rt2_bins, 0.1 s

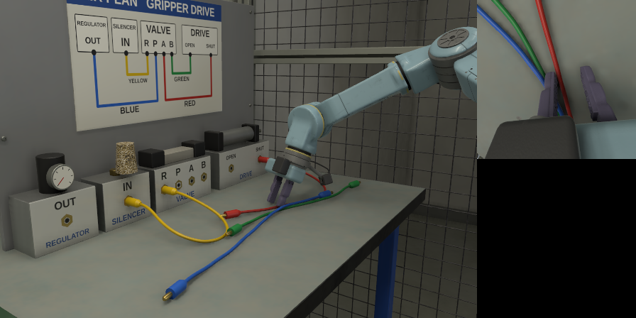R 626 -146 17, 17 37 -91, 91 -42 -1, 28. Base. Camera 140 681 324, 58 -79 -21, -81 -59 0

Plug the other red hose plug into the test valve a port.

0 126 127 132 128 128 128 156 128 128 128
